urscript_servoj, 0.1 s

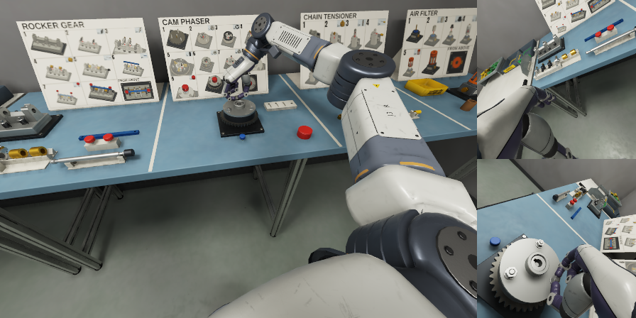R joints 103 44 -99 49 132 -86 -74, 644 -341 65, 0 -1 -100, 19 98 -1, 1, tips 18 35 106, 18 58 109, 7 43 64, -10 41 57, -21 40 52. L joints 88 92 -50 123 92 -91 32, 399 400 164, 0 0 -100, -100 0 0, 96, tips 15 12 123, 21 -106 124, 4 -106 125, -13 -107 122, -28 -104 102. Torso joints 492. Base. Head -31 46. Camera 119 -41 385, 60 -35 -72, -51 -86 0
servoj([1.7913, 0.7752, -1.7278, 0.8562, 2.3043, -1.4982, -1.2951]) # right
rq_move(253) # right
set_thumb([0.018, 0.035, 0.106]) # right
set_index([0.018, 0.058, 0.109]) # right
set_middle([0.007, 0.043, 0.064]) # right
set_ring([-0.010, 0.041, 0.057]) # right
set_little([-0.021, 0.040, 0.052]) # right
servoj([1.5434, 1.6124, -0.8684, 2.1522, 1.6098, -1.5821, 0.5509]) # left
rq_move(0) # left
set_thumb([0.015, 0.012, 0.123]) # left
set_index([0.021, -0.106, 0.124]) # left
set_middle([0.004, -0.106, 0.125]) # left
set_ring([-0.013, -0.107, 0.122]) # left
set_little([-0.028, -0.104, 0.102]) # left
set_torso([0.492])
set_base([0.000, 0.000, 0.0000])
set_head([-0.5325, 0.8010])

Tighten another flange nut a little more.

servoj([1.8332, 0.8729, -1.7702, 1.0394, 2.2543, -1.3131, -1.0352]) # right
rq_move(255) # right
set_thumb([0.020, 0.055, 0.094]) # right
set_index([0.022, 0.037, 0.094]) # right
set_middle([0.007, 0.045, 0.062]) # right
set_little([-0.020, 0.040, 0.052]) # right
servoj([1.5454, 1.6093, -0.8661, 2.1518, 1.6095, -1.5868, 0.5523]) # left
set_base([0.000, 0.000, -0.0001])
